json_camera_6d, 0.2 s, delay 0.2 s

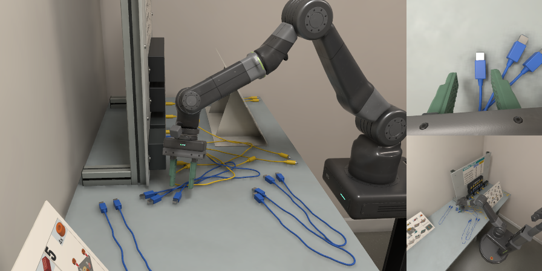R -59 130 1106, -9 99 5, -98 -10 19, 42. Base. Camera 613, 2 -92 -40
{"arm": {"position": [-0.059, 0.130, 1.106], "rotation": [-0.195, 0.029, -0.980, -0.976, -0.102, 0.191], "gripper": 0.042}, "base": [0.000, 0.000, 0.000]}

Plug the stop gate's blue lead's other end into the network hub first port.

{"arm": {"position": [-0.061, 0.155, 1.106], "rotation": [-0.249, 0.085, -0.965, -0.964, -0.120, 0.238], "gripper": 0.042}, "base": [0.000, 0.000, 0.000]}
